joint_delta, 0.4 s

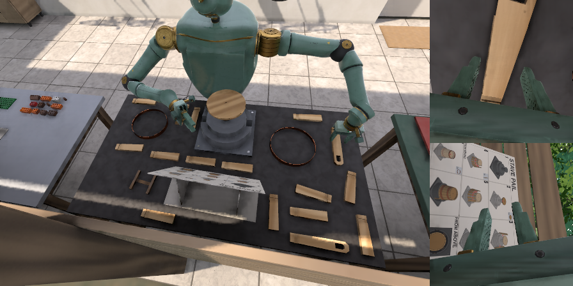R joints 45 49 -61 132 -5 -32 -24, 489 -50 217, 70 71 -3, -8 12 99, 30. L joints 109 93 -121 80 -109 80 -38, 348 645 35, -1 0 -100, -4 -100 0, 56. Torso joints 268. Base. Camera 995 186 943, -51 -14 -85, -17 98 -6

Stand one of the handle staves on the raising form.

L473480477481545440515500 B500500500
